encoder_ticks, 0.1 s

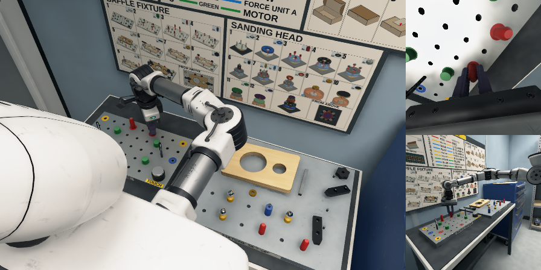R joints 14 97 -102 85 -82 79 -66, 754 270 50, 0 0 -100, 71 71 0, 16. Torso joints 555. Base. Camera 97 -208 887, 62 27 -74, 39 -92 0
2202,3150,893,3010,1116,2948,1301,16,555,0,0,2048

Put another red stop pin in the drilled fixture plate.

2202,3150,893,3010,1116,2948,1301,34,555,0,0,2048
